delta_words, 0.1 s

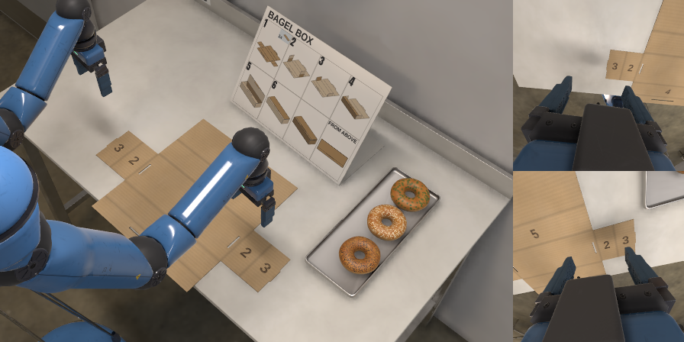R -8 1209 780, 0 100 0, 68 0 -73, 94. L -408 1147 1121, 0 100 0, 68 0 -73, 94. Base. Camera 1356, 0 81 59, 100 0 0

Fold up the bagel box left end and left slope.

R right 0 L right 0 B523500526
